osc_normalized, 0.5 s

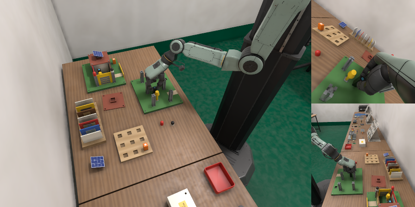R 275 -416 875, 1 -1 -100, 83 -56 1, 5, tips 21 38 149, 22 71 150, 8 54 75, -14 52 67. Base. Camera 914 95 1675, -52 -41 -75, -63 78 1

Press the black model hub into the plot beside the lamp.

[-0.002, 0.000, 0.040, 0.000, 0.000, 0.000, 1.00, -0.002, -0.022, 0.007, -0.005, 0.027, 0.011, 0.000, 0.000, 0.000, 0.000, 0.000, 0.000, 0.000, 0.000, 0.000]
